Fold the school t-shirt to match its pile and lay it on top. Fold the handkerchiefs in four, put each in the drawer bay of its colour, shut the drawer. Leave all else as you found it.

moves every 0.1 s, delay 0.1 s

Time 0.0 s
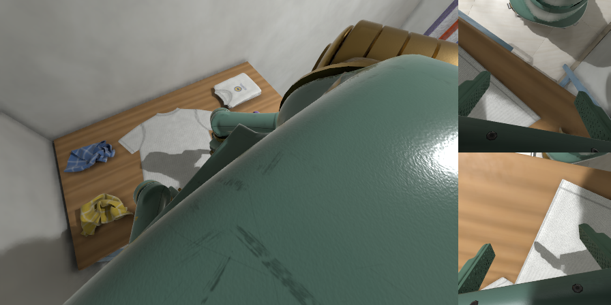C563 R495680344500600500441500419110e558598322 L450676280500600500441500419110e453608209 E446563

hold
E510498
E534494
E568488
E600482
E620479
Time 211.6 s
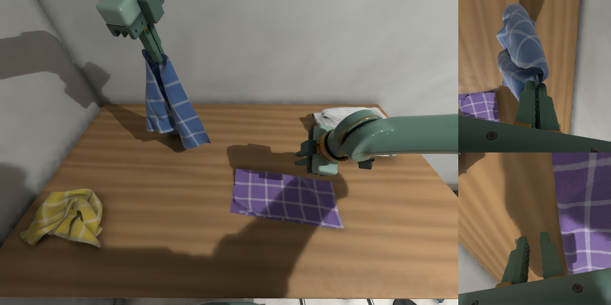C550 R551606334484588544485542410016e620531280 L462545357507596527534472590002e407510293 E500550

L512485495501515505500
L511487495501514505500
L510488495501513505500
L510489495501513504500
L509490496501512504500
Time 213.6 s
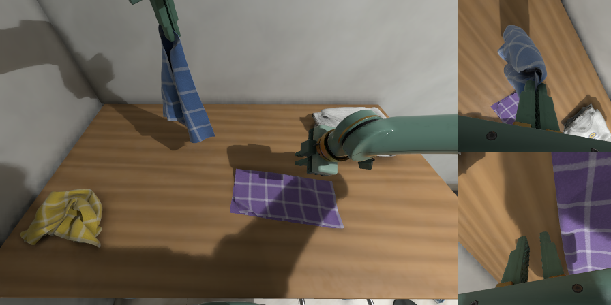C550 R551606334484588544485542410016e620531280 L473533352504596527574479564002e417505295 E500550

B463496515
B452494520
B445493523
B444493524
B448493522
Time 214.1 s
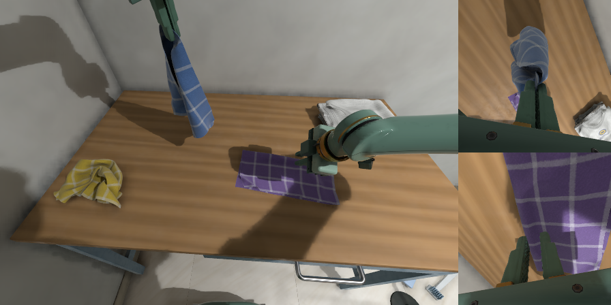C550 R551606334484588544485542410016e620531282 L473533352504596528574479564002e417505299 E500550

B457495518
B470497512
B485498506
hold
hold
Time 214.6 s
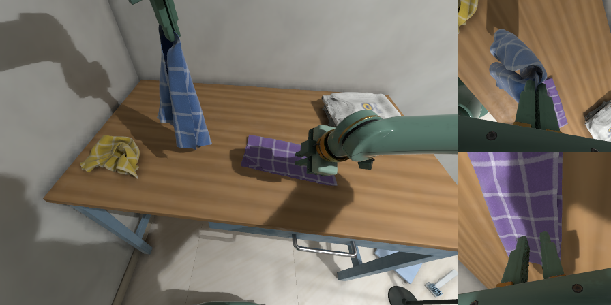C550 R551606334484588544485542411016e620531280 L473533353504596528574479564002e417505296 E500550

hold
hold
hold
hold
hold
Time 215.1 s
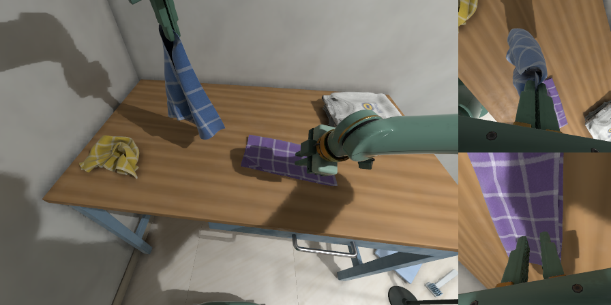C550 R551606334484588544485542410016e620531280 L473533352504596528574479564002e417505295 E500550

hold
hold
hold
hold
hold
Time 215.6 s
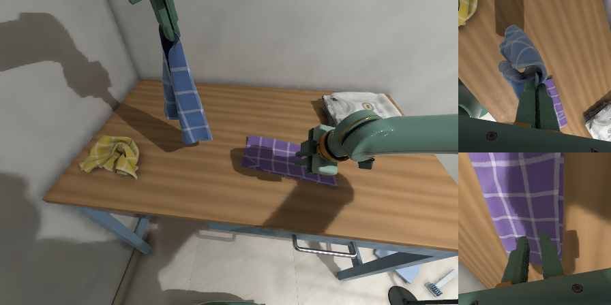C550 R551606334484588544485542410016e620531280 L473533352504596528574479564002e417505295 E500550

hold
hold
hold
hold
hold
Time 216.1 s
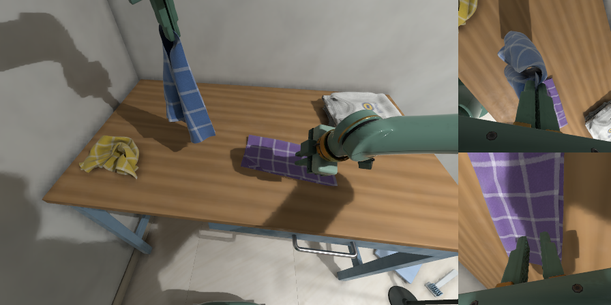C550 R551606334484588544485542410016e620531280 L473533352504596528574479564002e417505295 E500550

hold
hold
hold
hold
hold
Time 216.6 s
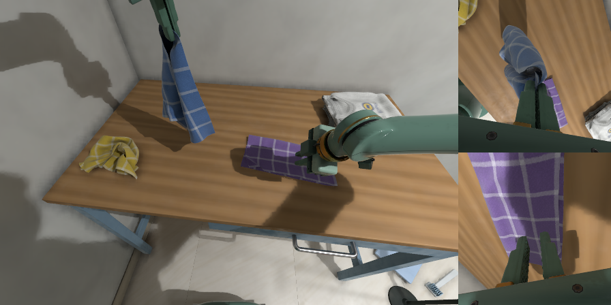C550 R551606334484588544485542410016e620531280 L473533352504596528574479564002e417505295 E500550

hold
hold
hold
hold
hold
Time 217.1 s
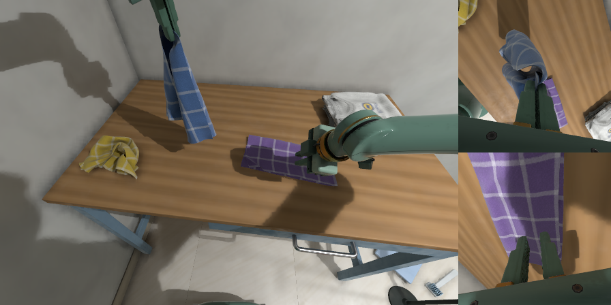C550 R551606334484588544485542410016e620531280 L473533352504596528574479564002e417505295 E500550

hold
hold
hold
hold
hold
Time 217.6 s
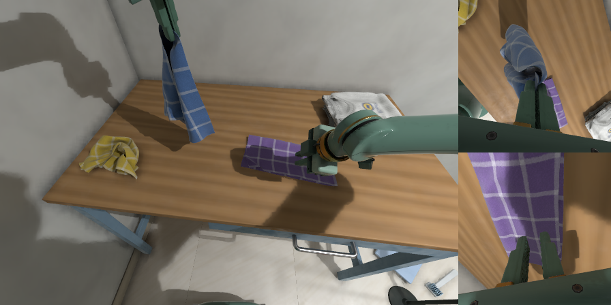C550 R551606334484588544485542410016e620531280 L473533352504596528574479564002e417505295 E500550

hold
hold
hold
hold
hold
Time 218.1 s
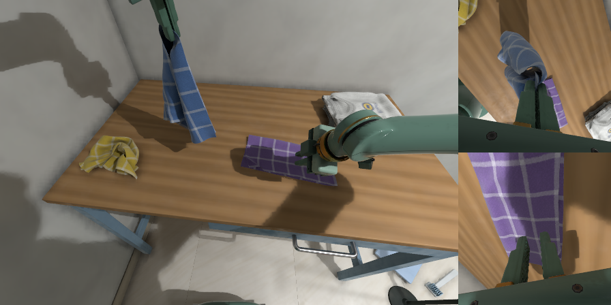C550 R551606334484588544485542410016e620531280 L473533352504596528574479564002e417505295 E500550

hold
hold
hold
hold
hold
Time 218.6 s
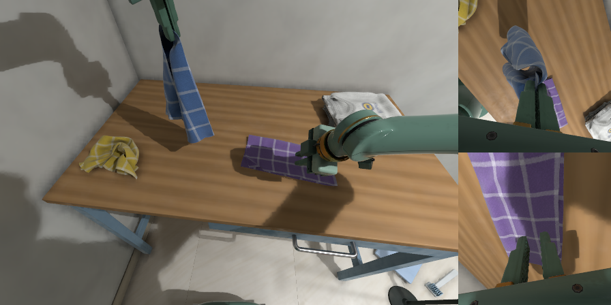C550 R551606334484588544485542410016e620531280 L473533352504596528574479564002e417505295 E500550

hold
hold
hold
hold
hold
